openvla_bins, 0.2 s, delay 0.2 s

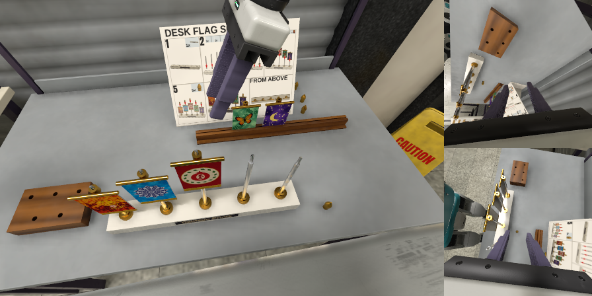R -10 -85 373, -34 58 74, -14 -81 57, 46. L -472 -33 376, 45 1 89, -75 -54 38, 51. Base. Head -10 55. Camera 553, 0 -57 -82

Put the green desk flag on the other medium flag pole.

141 113 153 128 128 128 91 128 128 128 128 128 128 101 128 128 128 128 128
